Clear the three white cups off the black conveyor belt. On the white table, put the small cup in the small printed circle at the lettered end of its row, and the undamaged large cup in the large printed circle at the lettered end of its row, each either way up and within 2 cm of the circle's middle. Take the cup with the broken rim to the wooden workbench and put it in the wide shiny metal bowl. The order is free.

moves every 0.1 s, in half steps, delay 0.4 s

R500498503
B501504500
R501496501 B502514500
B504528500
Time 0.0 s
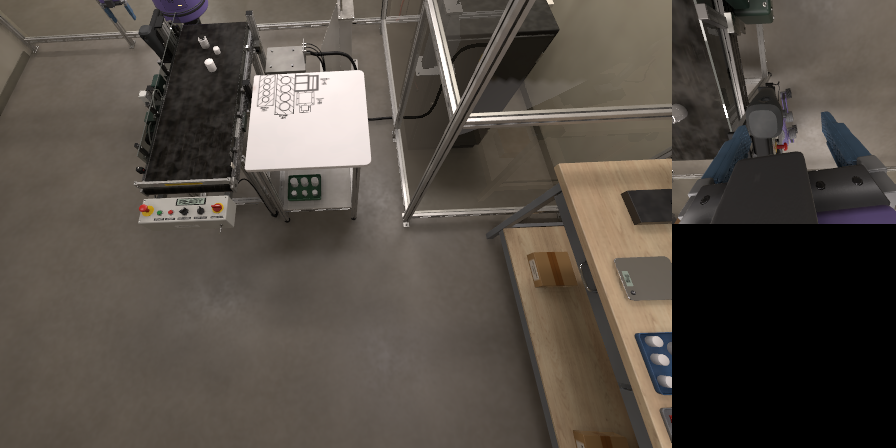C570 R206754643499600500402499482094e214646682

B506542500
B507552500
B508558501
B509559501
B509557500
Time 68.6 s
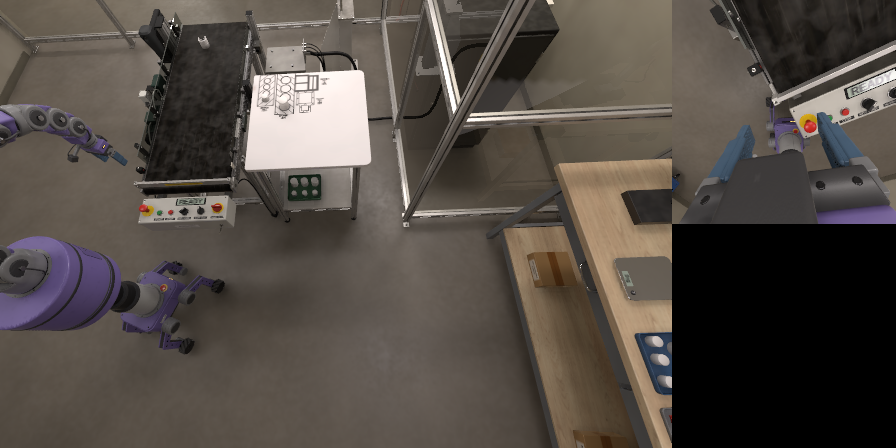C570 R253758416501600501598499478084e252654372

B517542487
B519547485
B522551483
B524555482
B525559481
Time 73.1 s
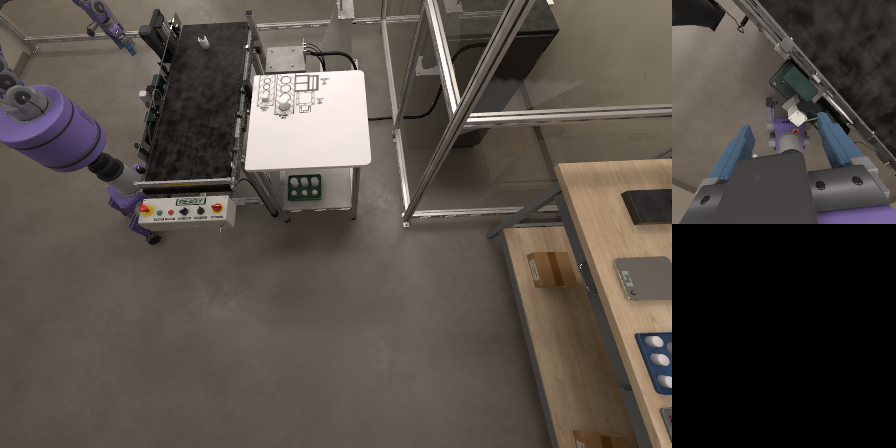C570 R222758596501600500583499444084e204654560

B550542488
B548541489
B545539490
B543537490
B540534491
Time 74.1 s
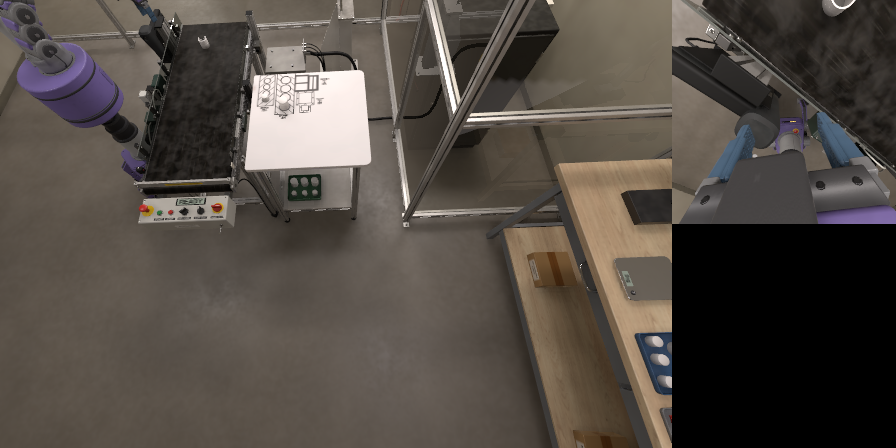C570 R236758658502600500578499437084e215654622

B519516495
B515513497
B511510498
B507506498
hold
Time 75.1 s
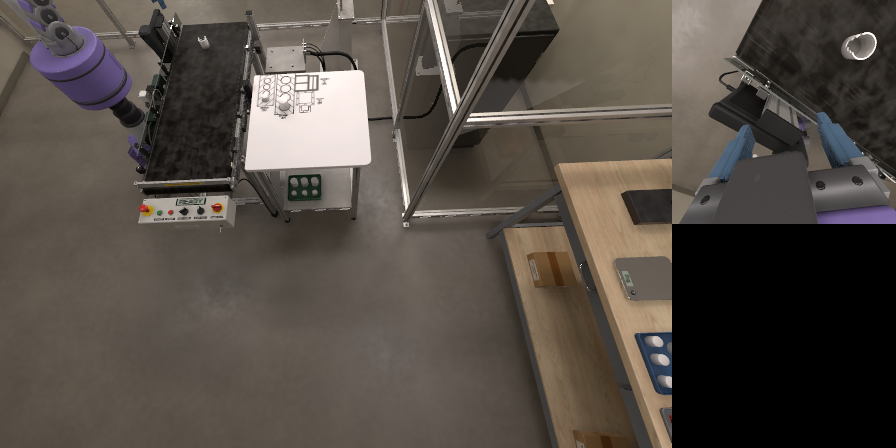C570 R242758680502600500576499435084e220654642

hold
hold
R510498493500494500500
R524498487500488500500
R538498484500480500500
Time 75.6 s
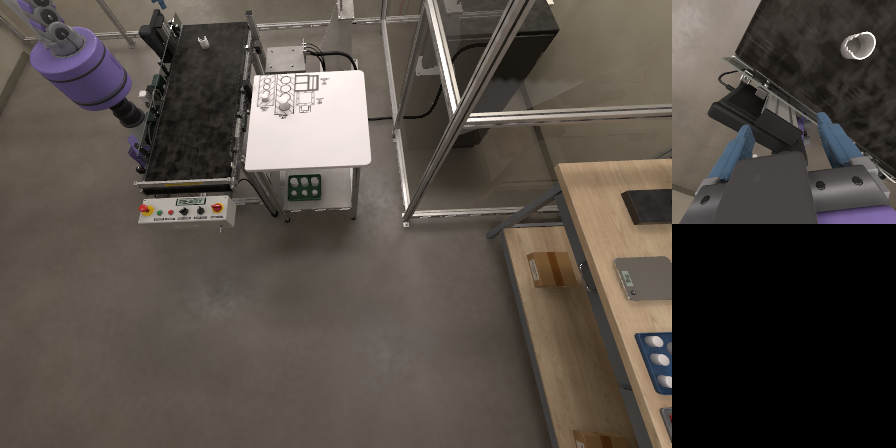C570 R242758680502600500576499435084e220654642

R548498480500474500500
R551502477500474500500
R552506476500472500500
R554506477500470497500
R554508477500470497500
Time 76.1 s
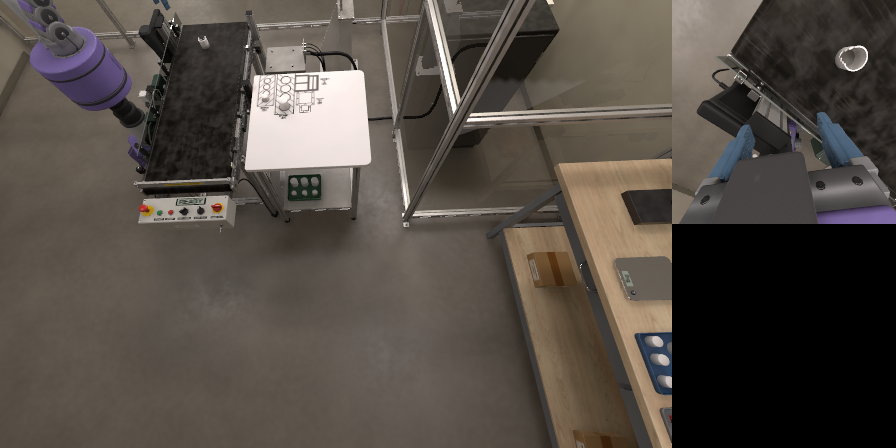C570 R250758677501600500584499446084e224656640

R551512477499470499500
R552514479499470499500
R548514480500470500500
R548518480501470499500
R549530481500470497500
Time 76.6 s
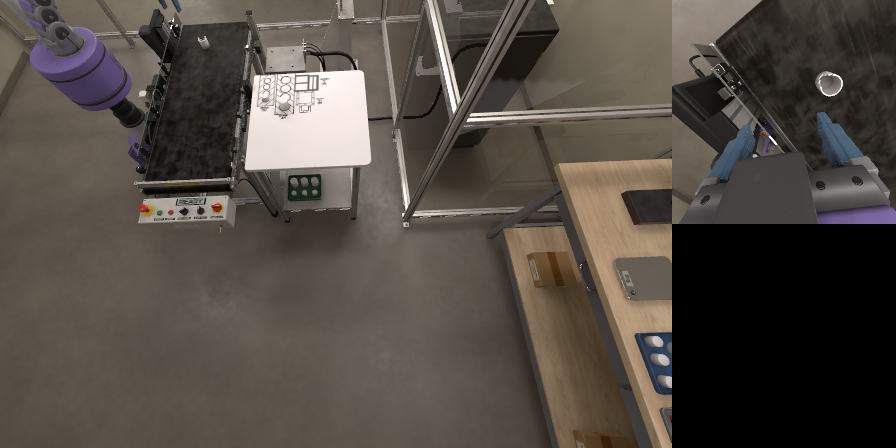C570 R266761670501600500597499474084e231662638

R549544481500470497500
R545560483500472497500
R540568483500472497500
R534564486500476497500
R528556489501482499500
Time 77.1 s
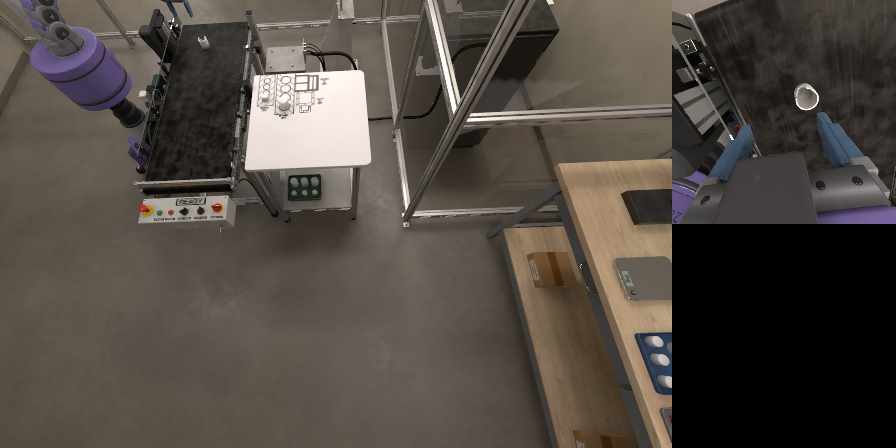C570 R279769666500600501600500500084e237672640

R518544490501486499500
R511530494500490497500
R504514496
R501502499500498500500
R499496499
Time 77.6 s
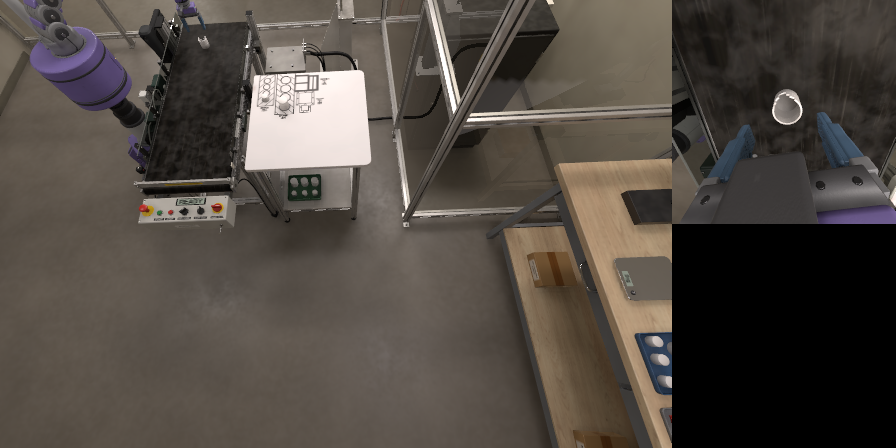C570 R288786662500600501598499521084e244687643

hold
hold
hold
hold
R497496500
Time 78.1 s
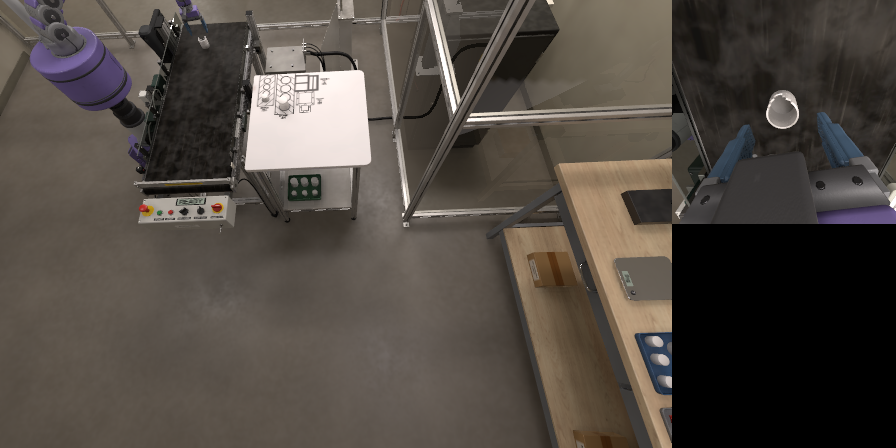C570 R288787662501600501597499523084e245689644

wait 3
R499498499506500500500
R499498499510500501500
R499502496514500503500
R499506496518500504500
R499510496523502506500
R499512499523500506500
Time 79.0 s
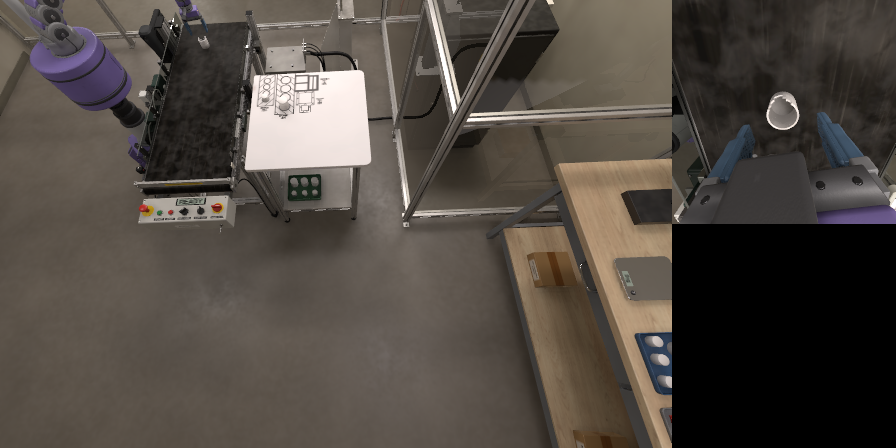C570 R288787662500600504597499523084e245688642

R499516501524500504500
R497516503524500504500
R497516503523500506500
R499518504523500506500
R497522506524500504500
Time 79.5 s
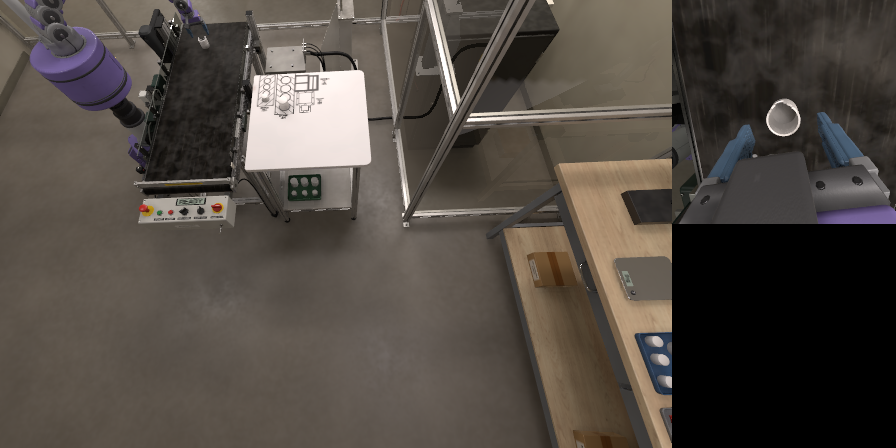C570 R288792662495596526598499522084e249692632

R496524504521500504500
R497524503516500504500
R497524506511500503500
R496518504508500500500
R494512503
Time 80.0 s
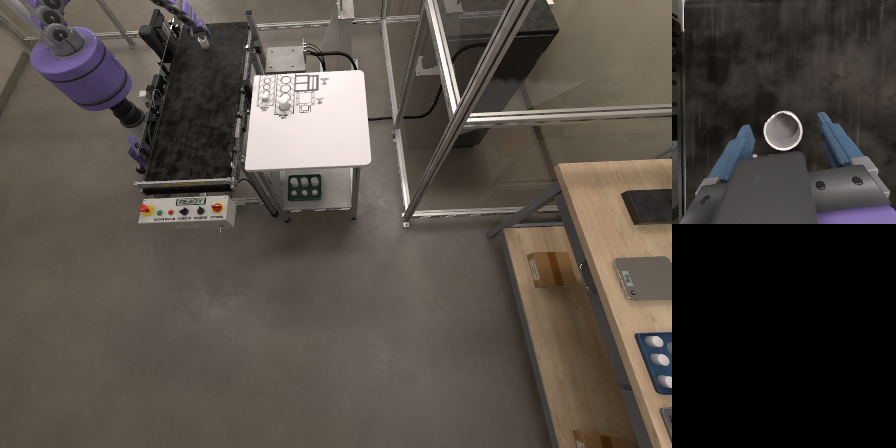C570 R288798663491589545598499522084e253701624

R496504501
R499500501
hold
hold
R497496500501500501494
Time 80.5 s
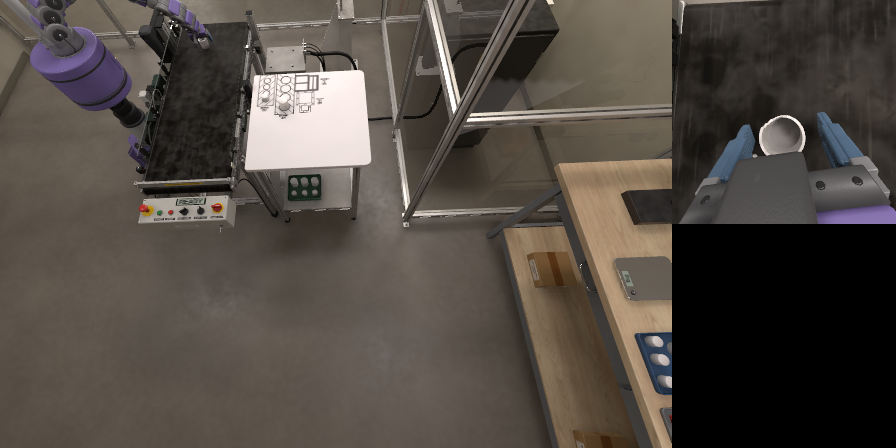C570 R288803664490586549597498522084e254706624

hold
R499496499500500500494
hold
R497496500501500499494
hold
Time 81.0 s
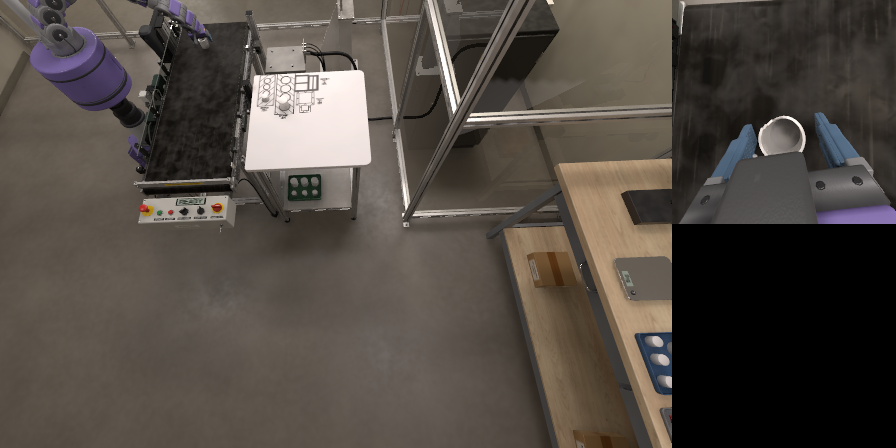C570 R288803664489586550597499522074e254707624

R497496500500500500494
hold
R499498499499500499494
hold
R497496500500500500494
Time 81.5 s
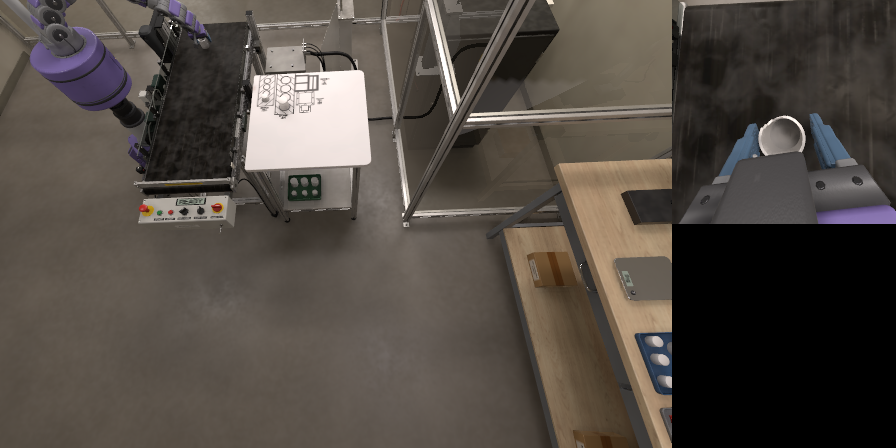C570 R288802664490586550597499522060e254707623

hold
R497498500500502500494
hold
R499498499500500500500
hold
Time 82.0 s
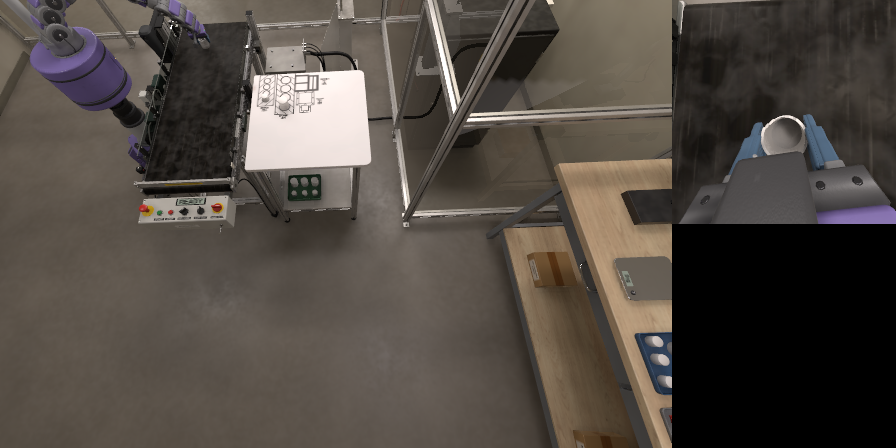C570 R288803664490586550597499522051e254707624

hold
R497482500500504500500
R499462501500508500500
R499442501500512500500
R500428500500518500500
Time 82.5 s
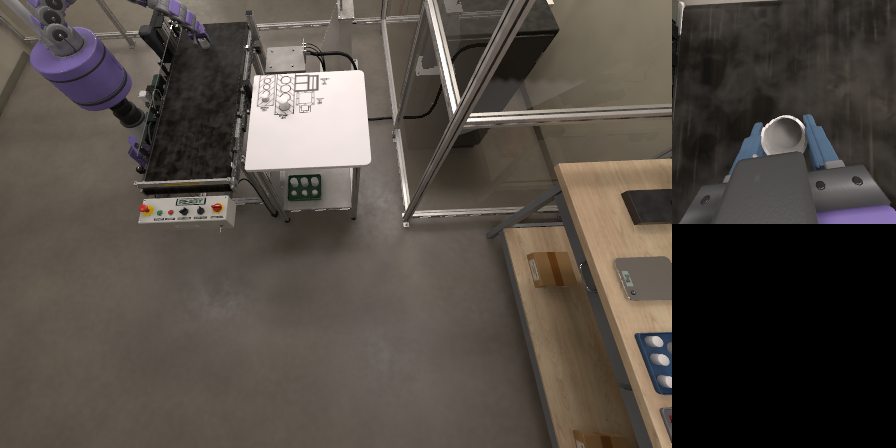C570 R288803664490586550598499522051e254707623

R501426499500524500500
R500430500500528500500
R500438500499532501500
R499440504501534501500
R497442506501532501500
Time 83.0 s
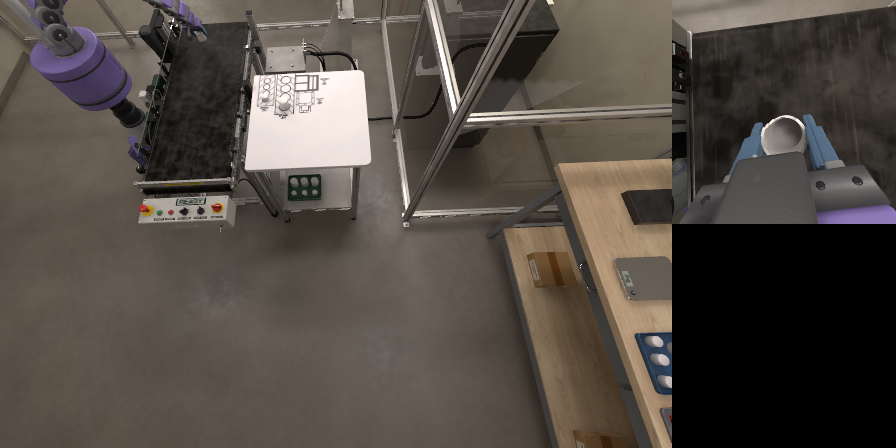C570 R288788664498586551600498506051e251692617

R493444507501532501500
R496444510500532500500
R493448510500532500500
R490450513500532500500
R490452513500532500500
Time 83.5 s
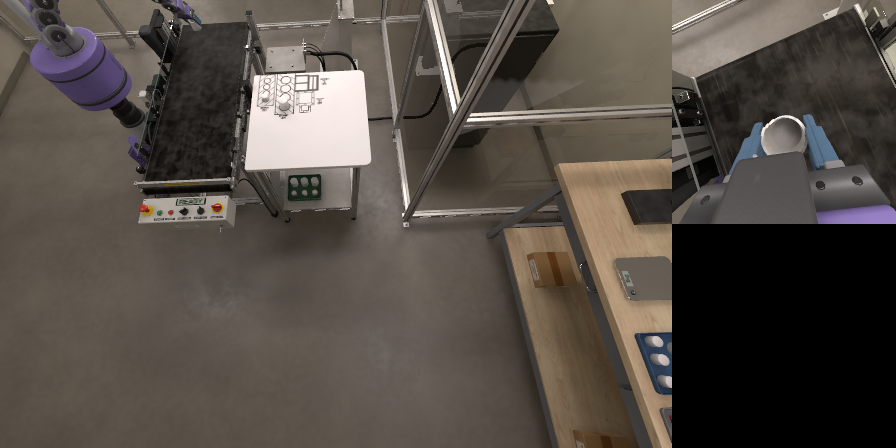C570 R288772666514586549597499475051e246675611

R486460514501532501500
R487464516500534500500
R485468516500534500500
R483476517500532500500
R485484516499528501500
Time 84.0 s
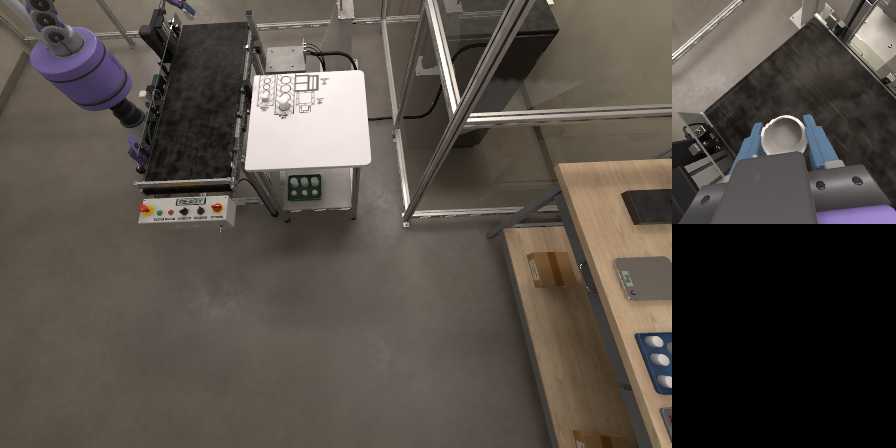C570 R286759670529586541583499444051e238661617

R487486516500526500500
R489490511500520500500
R492494506499514499500
R496496501
R497496500500502500500
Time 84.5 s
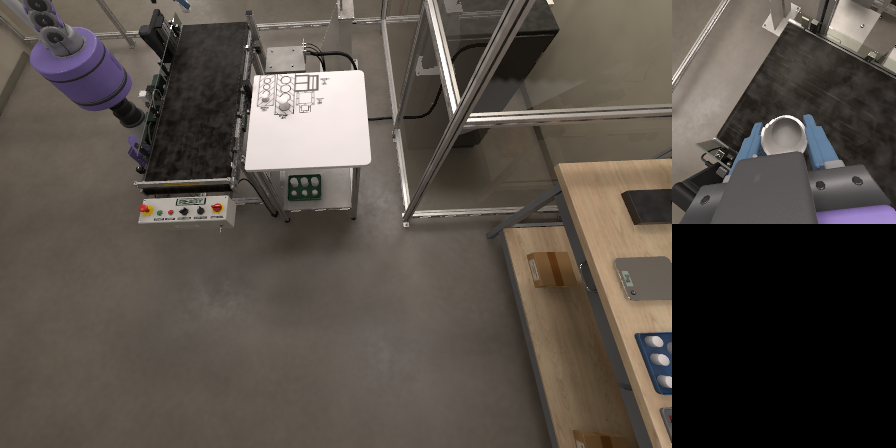C570 R283754674539586531564499423051e227654632

hold
hold
R499496499 B499499500
B497496499
B494491497
B491486496
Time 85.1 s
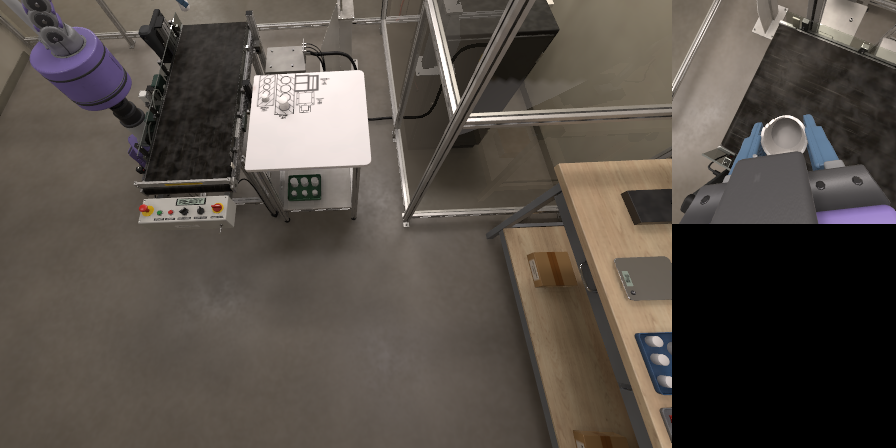C570 R282754675541587529560498420051e224653636

B487481494
B484476493
B481472492
B478468490
B475464489
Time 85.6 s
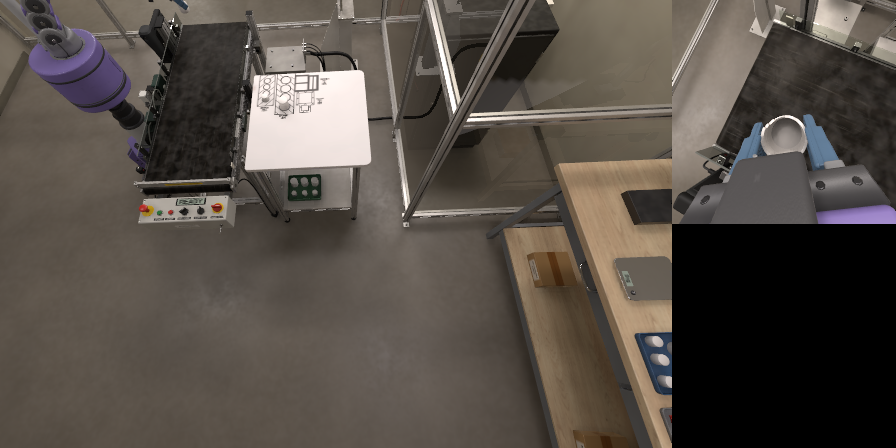C570 R284754667541587528559498419051e226653628

B473461488
B470458486
B467455486
B465451485
R499496496501502499500 B464448484
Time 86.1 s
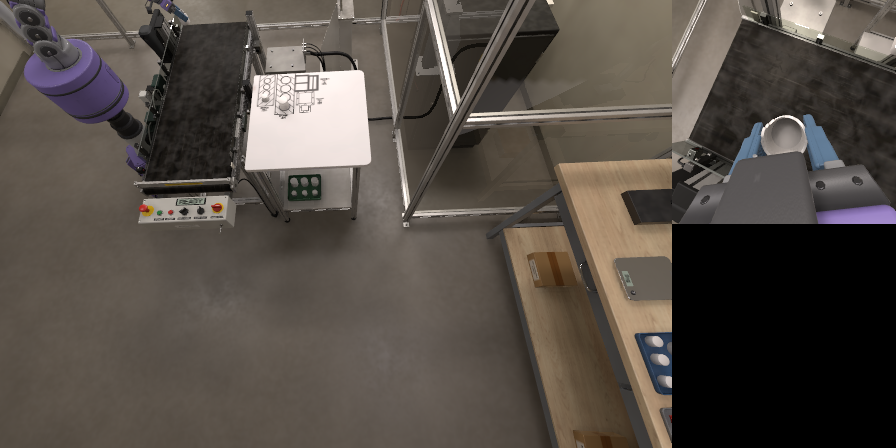C570 R290754635542587527556498417051e230653602

B462445483
B461444483
B460443482
B459442482
B458441482
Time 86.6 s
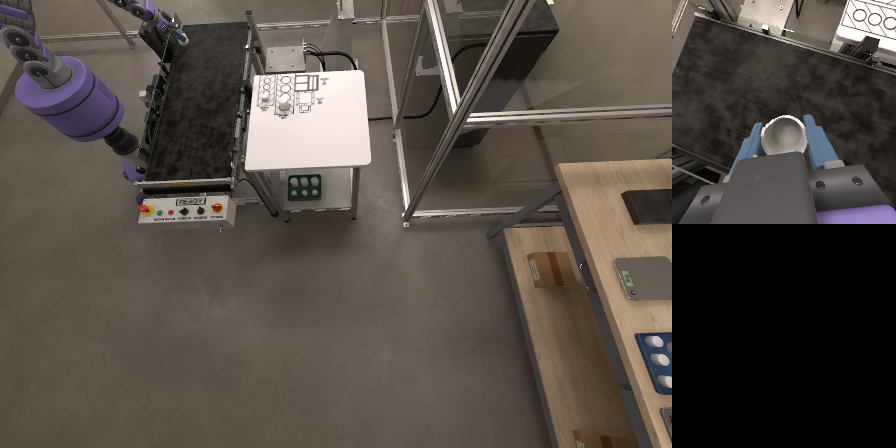C570 R295754597545586524550498414051e233653564

B458441482
B458440481
B458440481
B458441482
B460443483
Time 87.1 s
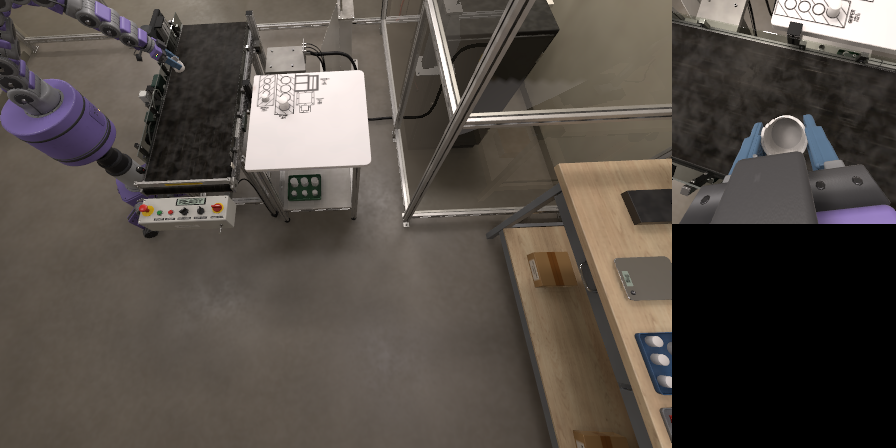C570 R298754547546586521544498410051e234653519

R499498501 B461444483
B462446483
B464449484
B466451485
B467453485
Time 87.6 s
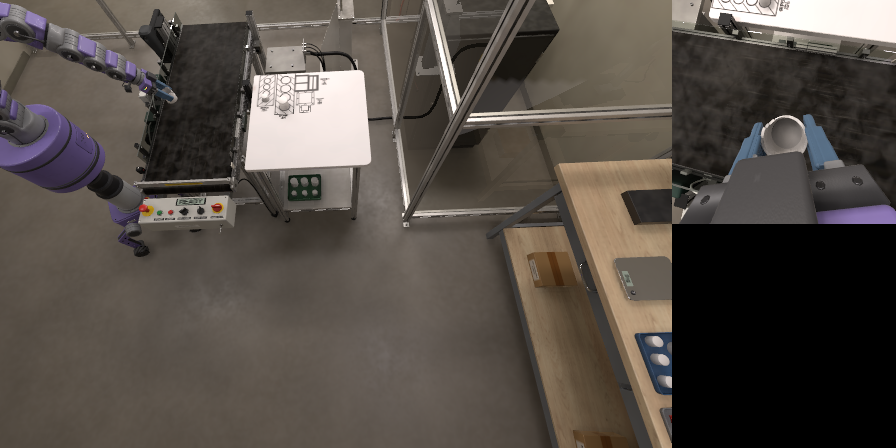C570 R299754497547586518538499407051e233653474

B470457486
B473461488
B475464489
B477468490
B480472492
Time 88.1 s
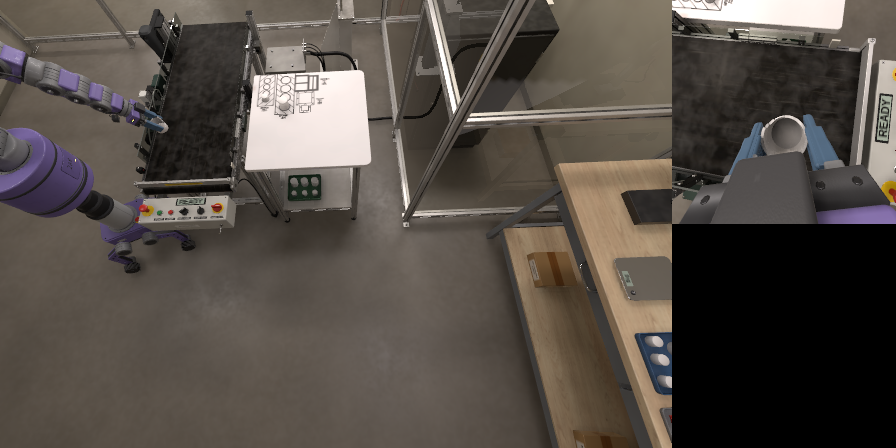C570 R296754455548586515532499405051e229653436

B484477493
B487481494
B490486495
B494490497
B497495499
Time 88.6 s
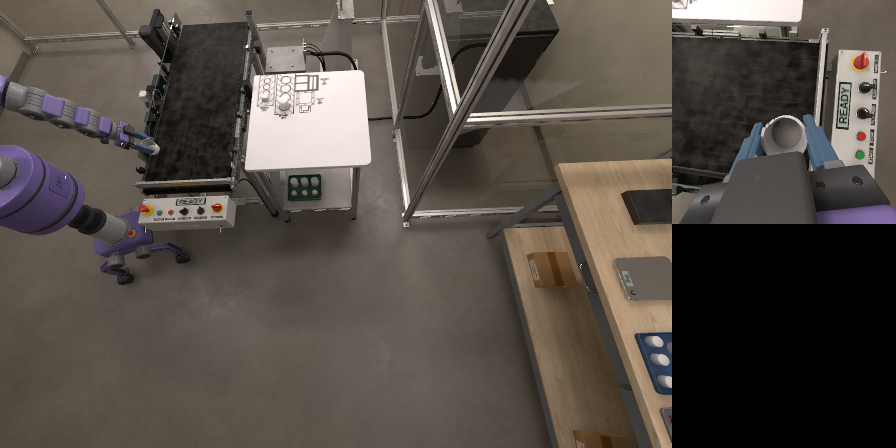C570 R293754428549586513529499404051e225653413

B500496499
B503492497
B506484495
B508475492
B511466490
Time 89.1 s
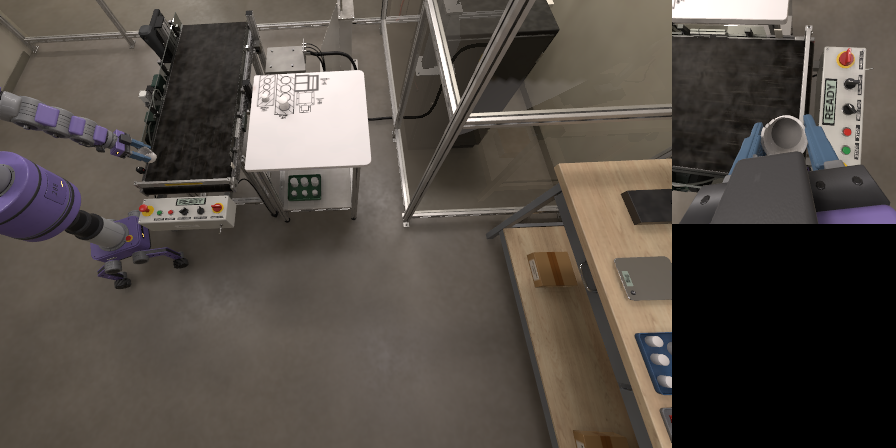C570 R293754422549586513528498404051e224653406

B513458487
B515452485
B517448483
B519444482
B520440481
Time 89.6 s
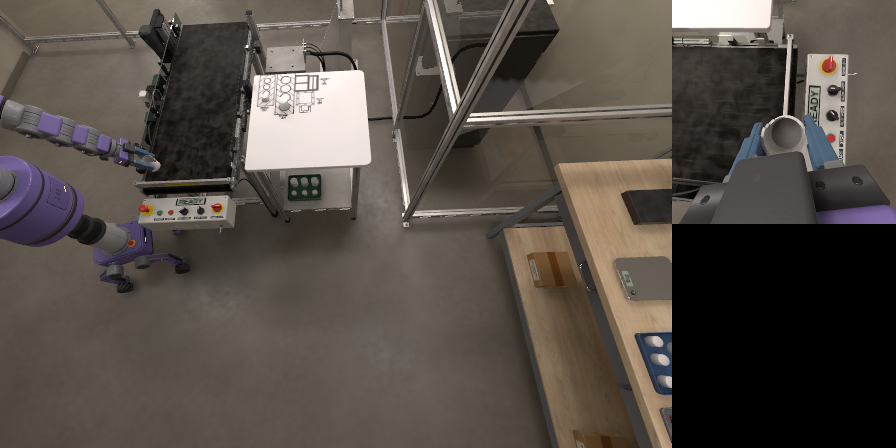C570 R303754405550586511525498403051e236654389

B520437479
B520435479
B520435479
B521435479
B521437480
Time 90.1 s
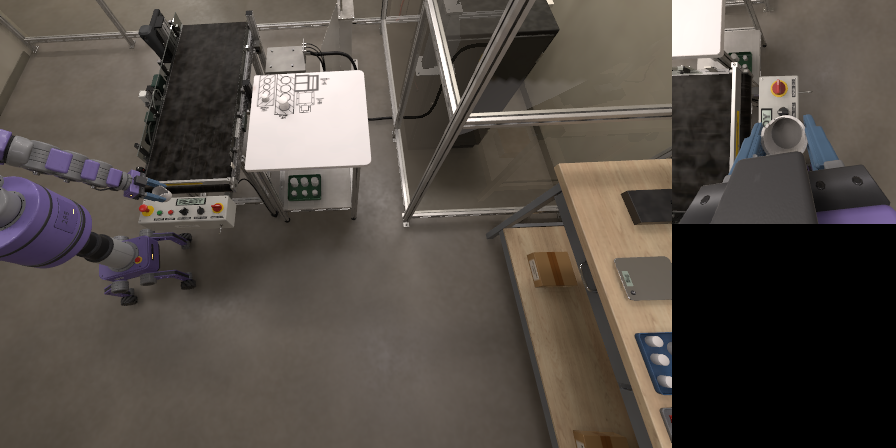C570 R325754365550586507518498402051e256654355

B520439480
B517444482
B516449484
B515455485
B513461487
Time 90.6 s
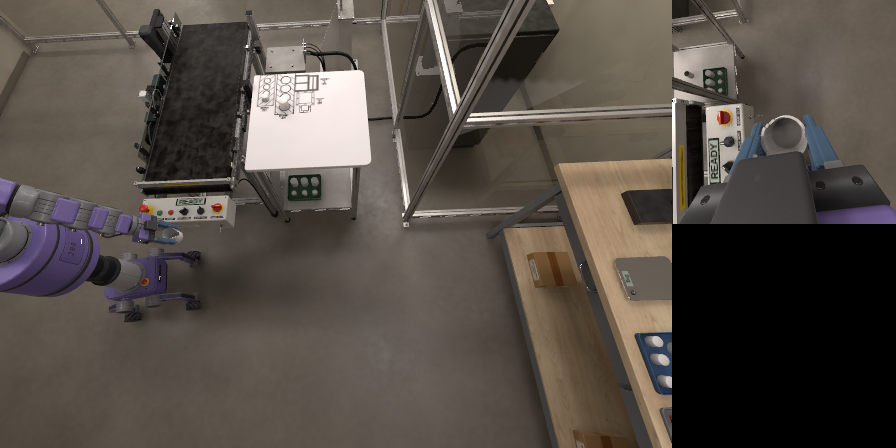C570 R345754320550586504510499400051e275653317

B510468490
B508476493
B505485495
B502493497
B501498499
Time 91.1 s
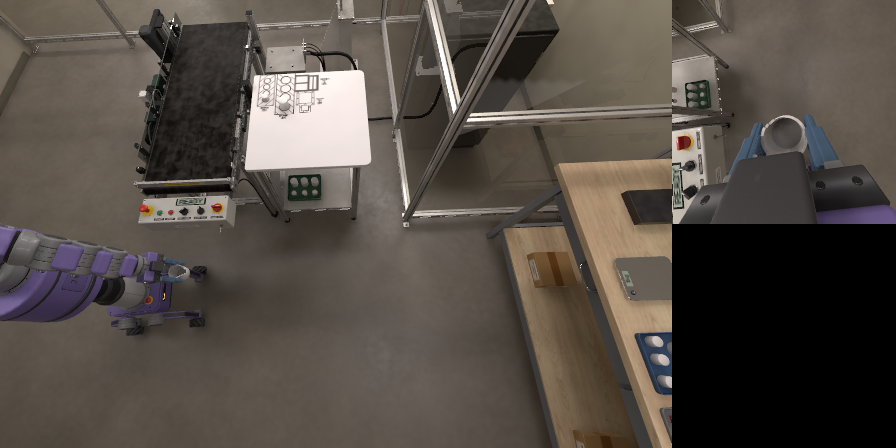C570 R356754289551586501505499400051e286653290

B504499500
B507497500
B510495499
B513494499
B517492498
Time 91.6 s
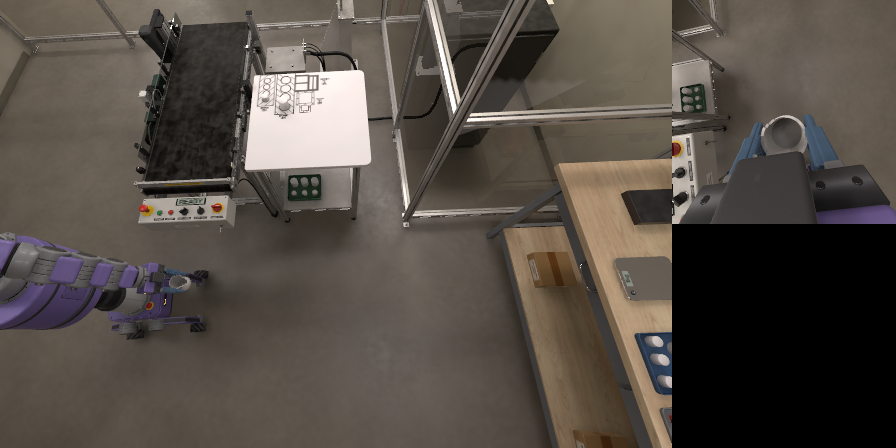C570 R359754284551586500504498400051e289653286

B519491498
B522490498
B526489497
B529488497
B531487497
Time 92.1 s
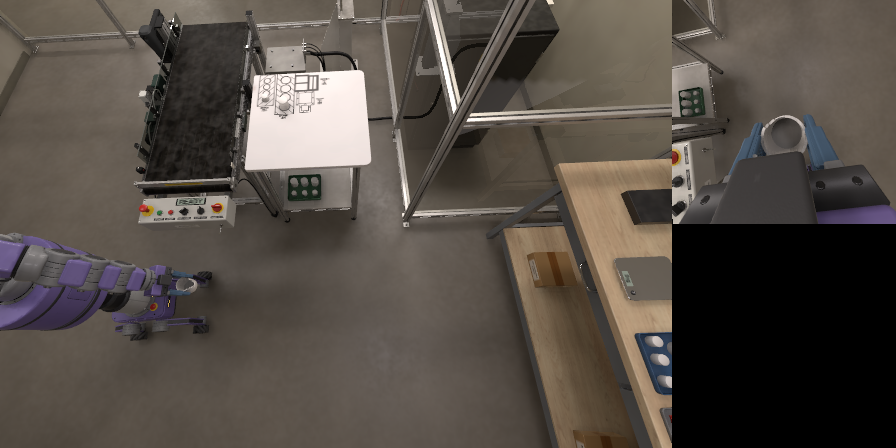C570 R368754279551586500503498400051e297654281

B534485496
B537483496
B539482496
B542481495
B544480495
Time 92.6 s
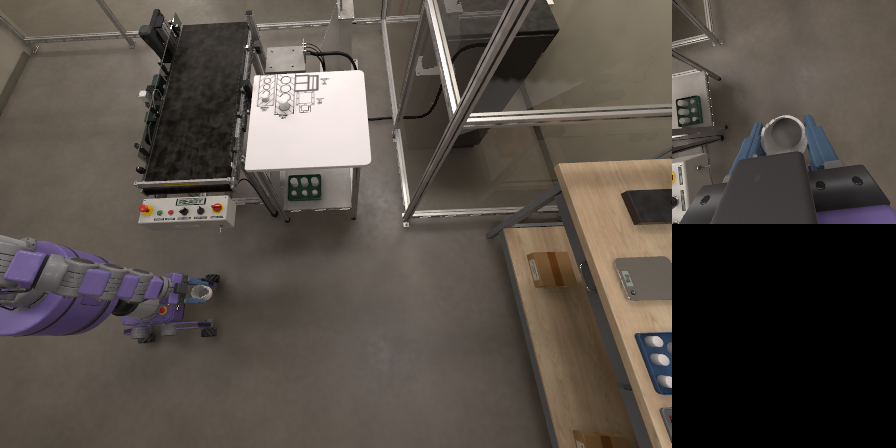C570 R384754273551586499502498400051e314653274

B547479495
B550478495
B551477494
B554475494
B555475494
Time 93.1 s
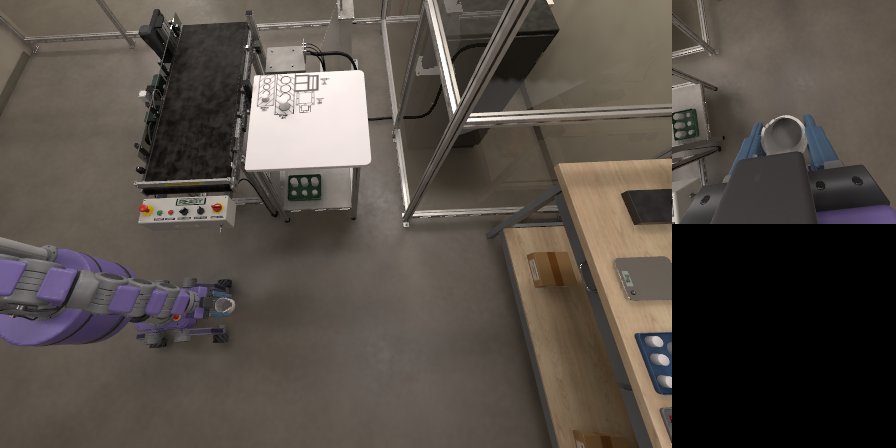C570 R408754261551586499500498400051e338653264

B557474494
B558474494
B560473493
B561472493
B564471493
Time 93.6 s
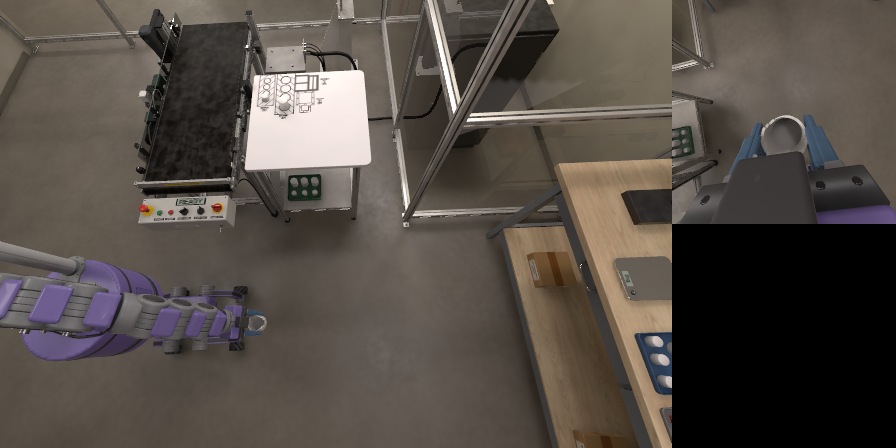C570 R438754245551586497498498400051e369653250

B564471493
B566470493
B566470493
B568469493
B568469493
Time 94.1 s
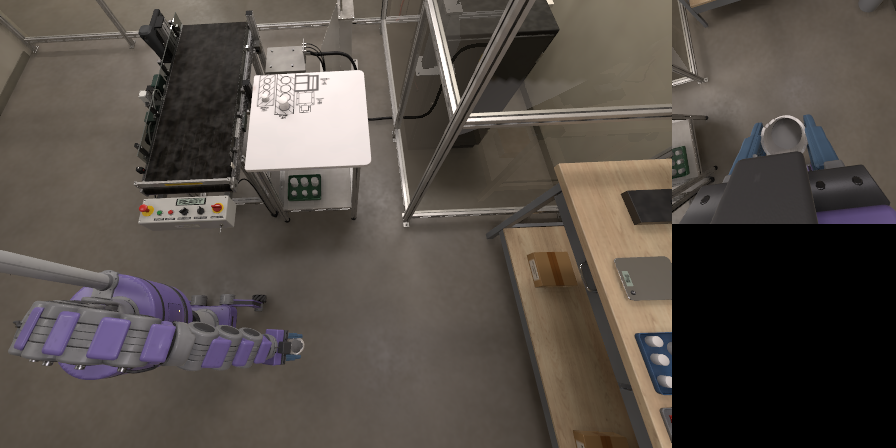C570 R473754227551586496495498400051e403653233

B568469492
B568469492
B568469493
B569469493
B569469492
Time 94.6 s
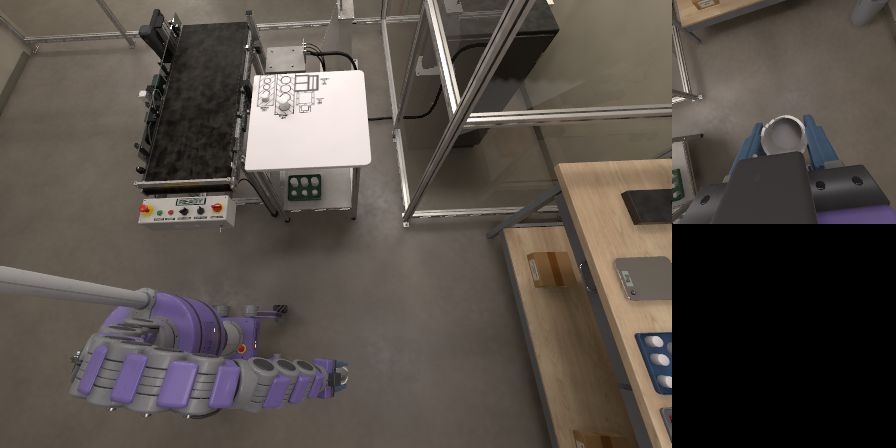C570 R514754204550586495492498400051e441653214

B569469492
B568469493
B568469493
B567469492
B566470492
